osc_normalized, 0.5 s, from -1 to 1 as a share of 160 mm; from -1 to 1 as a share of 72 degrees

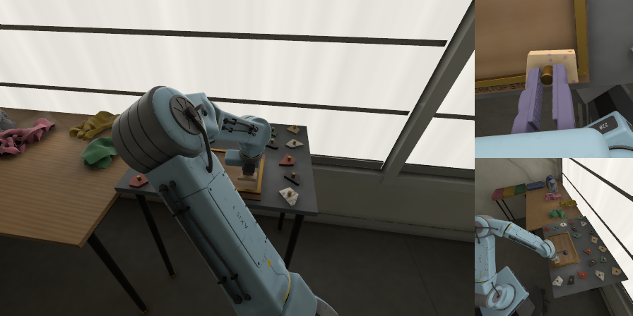R 495 -144 918, 21 -13 -97, -56 -83 -1, 12. Base. Head -27 40. Camera 15 146 1445, 68 -35 -64, -45 -89 0

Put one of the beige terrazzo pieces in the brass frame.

[-0.021, 0.008, -0.126, 0.001, 0.004, -0.014, 0.79, 0.000, 0.000, 0.000, 0.000, 0.000]
